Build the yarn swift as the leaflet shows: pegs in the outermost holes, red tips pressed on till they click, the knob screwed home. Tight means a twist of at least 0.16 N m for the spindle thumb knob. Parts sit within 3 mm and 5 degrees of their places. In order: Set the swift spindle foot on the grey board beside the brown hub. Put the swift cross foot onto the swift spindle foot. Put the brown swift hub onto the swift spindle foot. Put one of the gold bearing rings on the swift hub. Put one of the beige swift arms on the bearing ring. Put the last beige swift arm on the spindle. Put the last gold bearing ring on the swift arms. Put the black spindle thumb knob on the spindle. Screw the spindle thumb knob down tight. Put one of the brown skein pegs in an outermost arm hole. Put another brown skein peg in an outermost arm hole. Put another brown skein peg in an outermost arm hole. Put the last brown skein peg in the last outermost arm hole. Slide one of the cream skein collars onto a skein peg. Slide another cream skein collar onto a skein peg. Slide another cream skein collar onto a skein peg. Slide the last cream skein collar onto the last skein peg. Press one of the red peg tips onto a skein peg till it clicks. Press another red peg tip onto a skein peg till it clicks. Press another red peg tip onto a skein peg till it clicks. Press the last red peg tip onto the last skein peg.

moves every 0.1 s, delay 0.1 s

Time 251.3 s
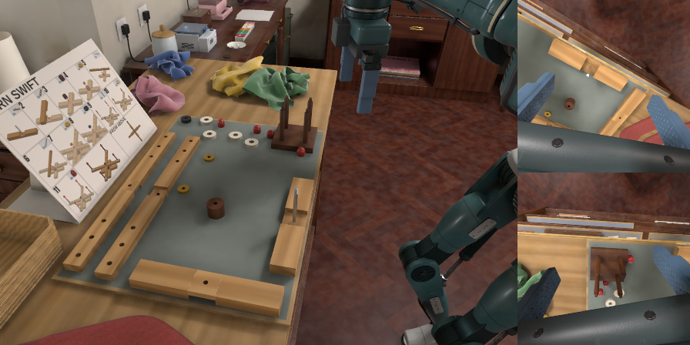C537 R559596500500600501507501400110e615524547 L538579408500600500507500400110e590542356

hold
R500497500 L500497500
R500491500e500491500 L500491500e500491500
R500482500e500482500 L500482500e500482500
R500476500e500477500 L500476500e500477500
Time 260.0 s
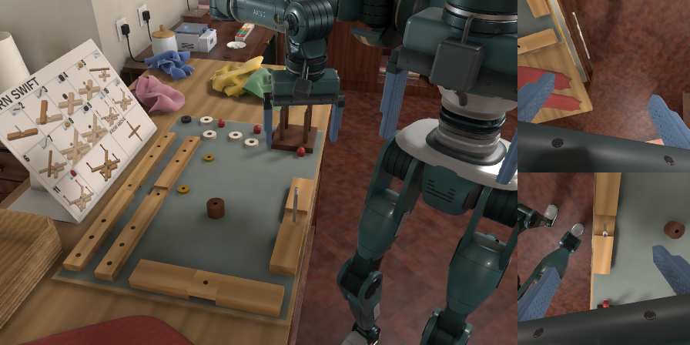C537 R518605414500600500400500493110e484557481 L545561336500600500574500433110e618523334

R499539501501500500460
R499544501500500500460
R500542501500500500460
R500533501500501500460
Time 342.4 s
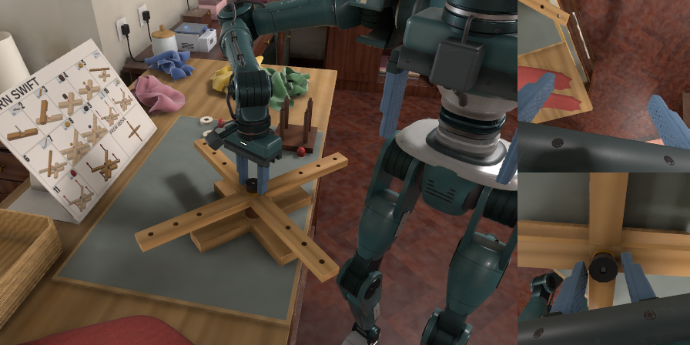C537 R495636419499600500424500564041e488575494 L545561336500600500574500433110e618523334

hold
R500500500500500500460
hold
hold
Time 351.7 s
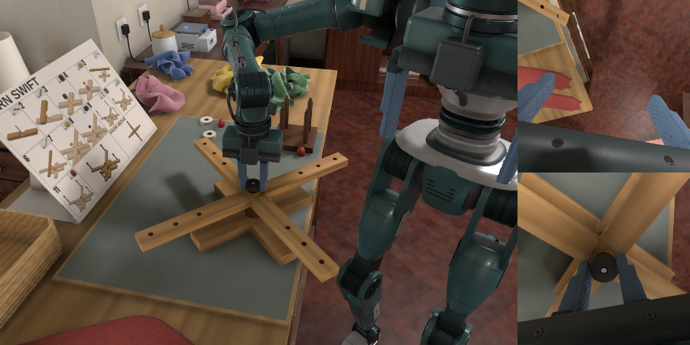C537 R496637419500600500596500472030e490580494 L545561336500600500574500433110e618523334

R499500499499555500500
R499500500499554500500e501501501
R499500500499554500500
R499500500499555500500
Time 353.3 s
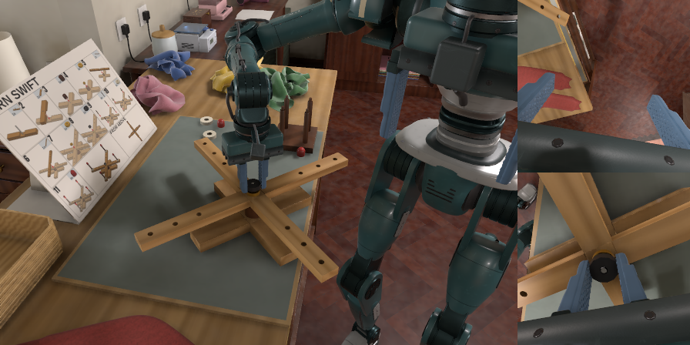C537 R495637419500600500406500466030e492586494 L545561336500600500574500433110e618523334

R500501500500499500500
hold
R501500501500496500500
R501500500500478500500
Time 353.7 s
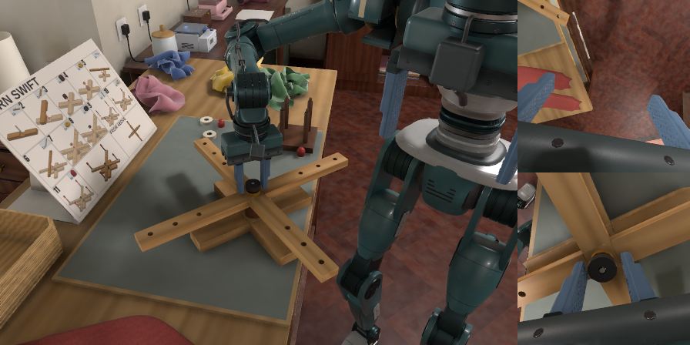C537 R495637419500600500406500465041e492586494 L545561336500600500574500433110e618523334

R500500500500459500500
R500500500500450500500
R500499500500448501500
R500500500500447501500
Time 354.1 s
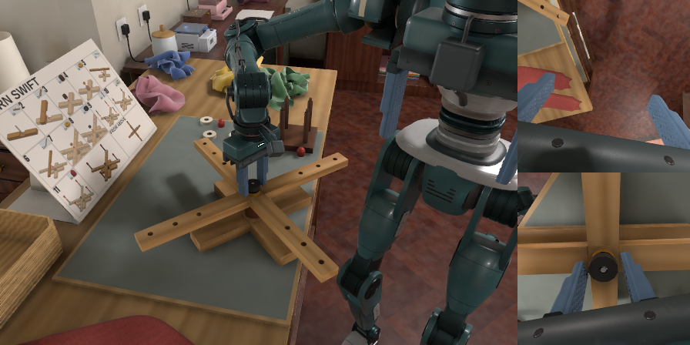C537 R495637419500600500434500425041e491585494 L545561336500600500574500433110e618523334

R500500500500447500500e497492500
R500500500501448500500
R500500500501448500500
R500500500500447500500
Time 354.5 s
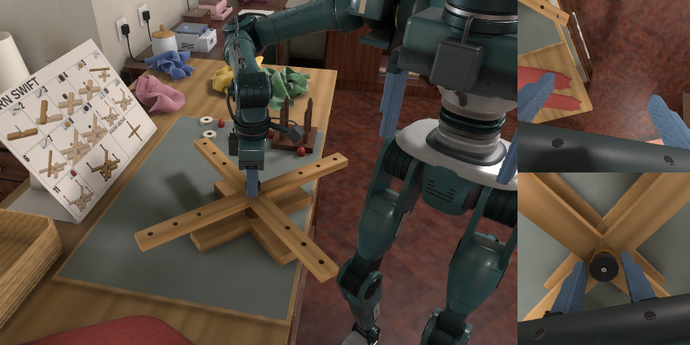C537 R495637419499600500506500400041e490582494 L545561336500600500574500433110e618523334

R500500500500448500500
R500499500500448501500
R500500500500447501500
R500500500500447500500
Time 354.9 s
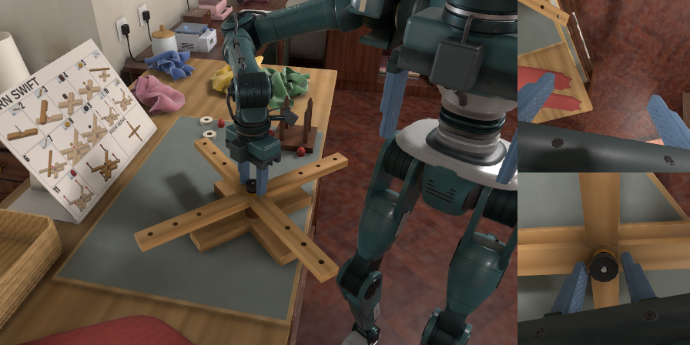C537 R495637419499600500574500433041e490581494 L545561336500600500574500433110e618523334

R500500500501448500500e498494499
R499500500501448500500
R500500500500448500500
R500500500500447500500
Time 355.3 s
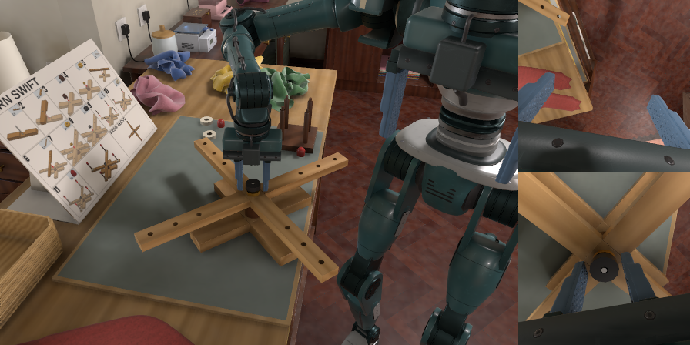C537 R495637419499600500600501504041e489579494 L545560336500600500574500432110e618523334

R500500500500447501500
R500500500500448501500
R500500500500448500500
R500499500500447500500
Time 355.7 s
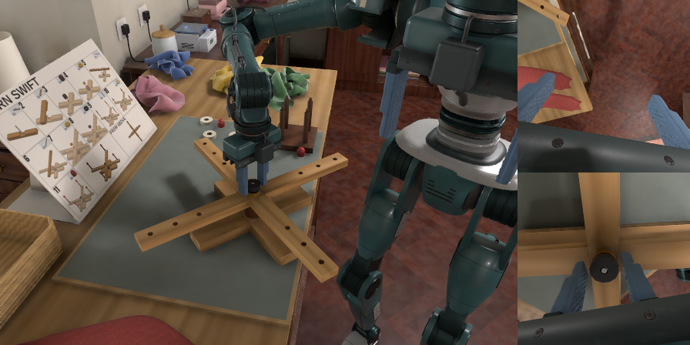C537 R495637419499600500568501573041e489578494 L545561336500600500574500433110e618523334

R500499500500447501500e498493499
R500500500500448501500
R500500500501451500500
R500500500501466500500
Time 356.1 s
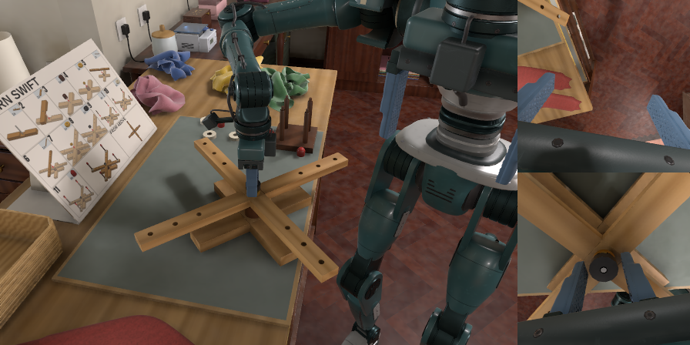C537 R495636419499600500497500600041e488575494 L545561336500600500574500433110e618523334

R500500500500483500500
hold
R500500500500499500500
hold
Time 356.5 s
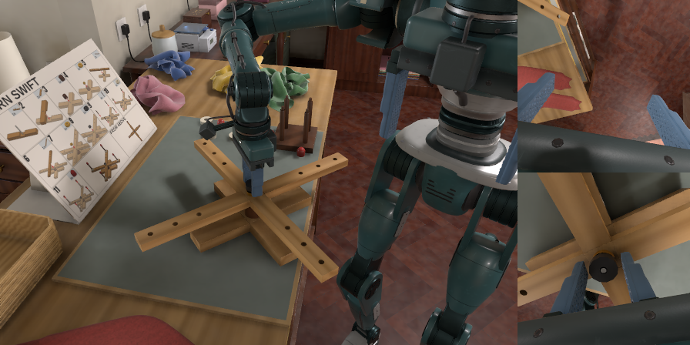C537 R495636419499600500465500594041e488575493 L545561336500600500574500433110e618523334

R500500500500500500460
hold
hold
hold
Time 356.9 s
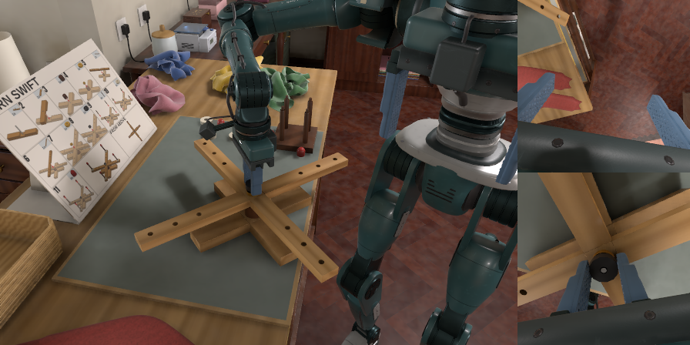C537 R495636419499600500465500594031e488575493 L545561336500600500574500433110e618523334

R500501500500512500500
R500501500500532500500
R500502500500547500500
R500502500499552500500
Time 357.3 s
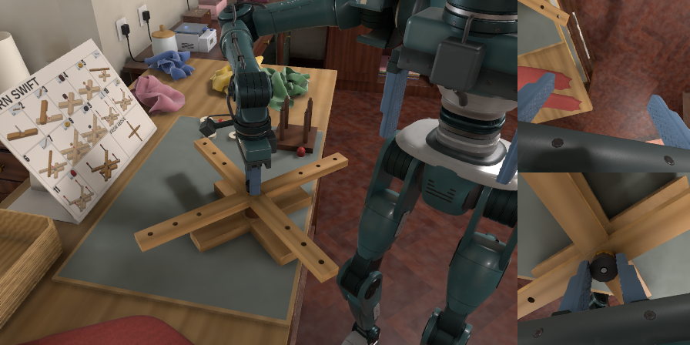C537 R495636419499600500486500599030e488576493 L545561336500600500574500433110e618523334

R500502500499552500500
R500502500499552499500
R500502500499552499500e501501501
R500502500499552500500
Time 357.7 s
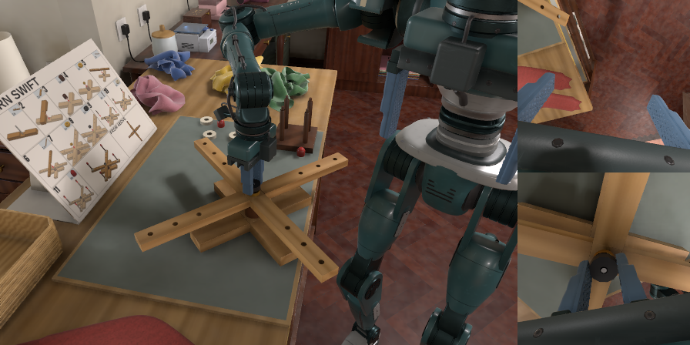C537 R495636419499600500558500581030e489578494 L545561336500600500574500433110e618523334

R500502500500553500500
R500502499499553500500
R500502499499552500500
R500502499499552500500
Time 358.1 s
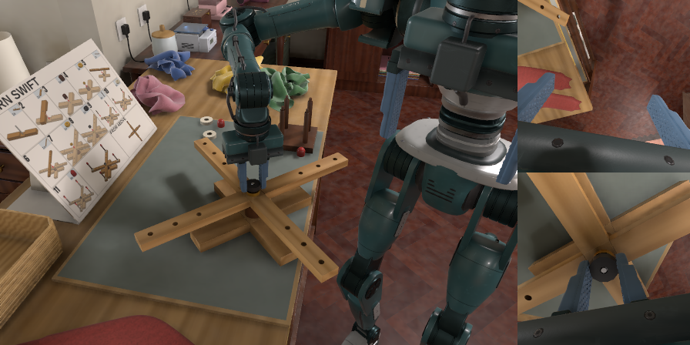C537 R495637419499600500598501518030e489579494 L546561336500600500574500432110e618523334

R499502500500553500500
R499502500500552500500e500502500
R499502500500552500500
R499502499499553500500
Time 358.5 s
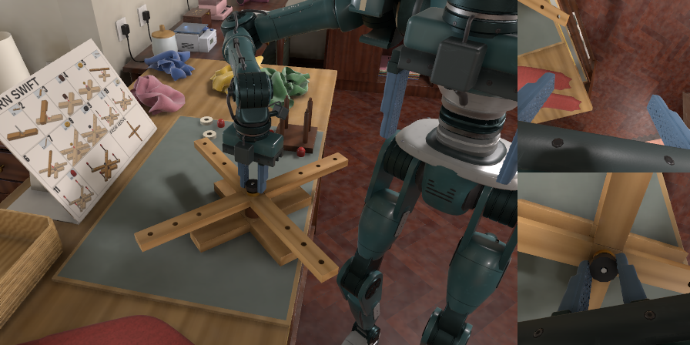C537 R495637419499600500583501445030e490580494 L546561336500600500574500433110e618523334

R499502499499553500500
R499502500499552500500
R499502500499552499500
R499502500499553499500
